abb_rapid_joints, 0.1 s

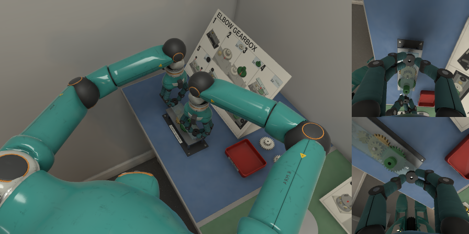R joints 96 39 -77 94 -91 84 -14, 464 -28 104, 0 2 -100, -1 -100 -2, 17, tips 0 -17 145, 12 18 146, -12 17 146. L joints 82 29 -48 69 -113 102 11, 567 87 104, 0 0 -100, 79 -61 0, 16, tips 0 17 145, 12 -15 146, -12 -17 146. Torso joints 464. Base. Camera -32 -160 895, 54 22 -81, 37 -93 -1
T_ROB_R: MoveAbsJ [95.7,38.5,-76.7,93.8,-91.0,84.0,-14.2], vmax, fine, tool0;
T_ROB_R: g_MoveTo 16.9;
T_ROB_R: Set_thumb [0.0,-16.8,145.5];
T_ROB_R: Set_index [11.5,17.8,146.0];
T_ROB_R: Set_middle [-11.5,16.7,145.8];
T_ROB_L: MoveAbsJ [82.0,29.3,-47.6,68.8,-113.3,102.4,10.8], vmax, fine, tool0;
T_ROB_L: g_MoveTo 15.8;
T_ROB_L: Set_thumb [0.0,16.8,144.6];
T_ROB_L: Set_index [11.5,-15.5,145.7];
T_ROB_L: Set_middle [-11.5,-16.6,146.0];
Set_torso [463.8];
Set_base [0.0,0.0,0.0];

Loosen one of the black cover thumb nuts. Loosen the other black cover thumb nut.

T_ROB_R: MoveAbsJ [95.7,38.6,-76.7,94.0,-91.0,83.9,-41.3], vmax, fine, tool0;
T_ROB_R: g_MoveTo 2.1;
T_ROB_R: Set_thumb [0.0,6.9,134.4];
T_ROB_R: Set_index [11.5,0.4,139.1];
T_ROB_R: Set_middle [-11.5,1.0,139.9];
T_ROB_L: MoveAbsJ [82.3,29.2,-48.1,68.5,-113.2,102.4,38.1], vmax, fine, tool0;
T_ROB_L: g_MoveTo 1.0;
T_ROB_L: Set_thumb [0.0,-8.9,131.7];
T_ROB_L: Set_index [11.5,3.7,137.7];
T_ROB_L: Set_middle [-11.5,4.5,137.0];
